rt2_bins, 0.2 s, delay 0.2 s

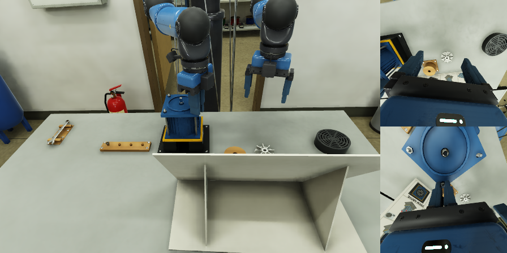R 516 -31 164, 0 0 -100, -85 53 0, 9. L 459 170 169, 0 0 -100, 34 94 0, 94. Camera 1042 -4 525, -78 -7 -63, -5 100 -6

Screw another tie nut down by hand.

0 128 127 128 129 129 90 234 128 128 128 128 128 128 0
